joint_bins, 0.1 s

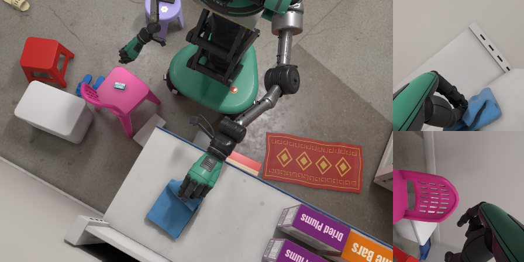R joints -28 36 -16 102 -60 -47 45, 309 -399 578, 21 -76 -61, 96 26 -1, 34, tips 15 13 125, 15 80 126, 7 43 74, -10 40 66, -21 39 60. L joints 84 26 -36 62 30 -38 17, 819 229 1174, 74 -7 -67, -67 7 -74, 0, tips 12 -38 124, 24 -49 125, 6 -52 126, -10 -43 56, -22 -42 51. Torso joints 210. Camera 909 293 2189, -25 -11 -96, -47 88 2

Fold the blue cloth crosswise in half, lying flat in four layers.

128 128 128 128 128 128 128 90 128 128 128 128 128 128 128 128 128 128 128 128 128 128 128 137 126 126 120 139 121 119 0 128 128 128 128 128 128 128 128 128 128 128 128 128 128 128 128
